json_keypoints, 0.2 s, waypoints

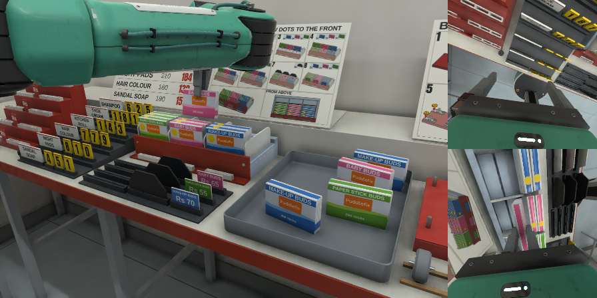R 686 -242 1019, -19 5 -98, -95 22 20, 18. L 557 249 1102, 0 0 -100, 0 -100 0, 110. Base. Camera -194 -627 1226, 87 32 -38, 33 -94 -5
{"right": {"points": [708.4, -248.0, 1136.8, 703.7, -246.1, 1015.4, 667.6, -237.7, 1022.8]}, "left": {"points": [557.2, 249.4, 1221.8, 557.0, 184.4, 1101.8, 557.0, 314.4, 1101.8]}, "base": [0.0, 0.0, 0.000]}

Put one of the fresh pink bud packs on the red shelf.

{"right": {"points": [708.6, -249.0, 1121.8, 702.3, -246.8, 1000.8, 669.8, -239.1, 1007.4]}, "left": {"points": [557.6, 249.1, 1221.6, 557.3, 184.1, 1101.6, 557.3, 314.1, 1101.6]}, "base": [0.0, 0.1, 0.000]}
